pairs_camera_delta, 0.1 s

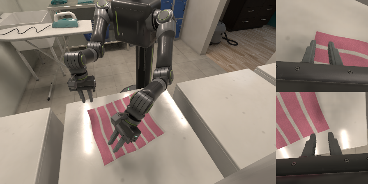R -252 39 666, 2 81 58, -99 10 -10, 26. L -94 207 517, -51 82 27, -61 -56 55, 26. Camera 595, 0 -70 -71

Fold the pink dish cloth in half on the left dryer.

R: position x=+0 y=+4 z=+3 | L: position x=+0 y=+4 z=+3
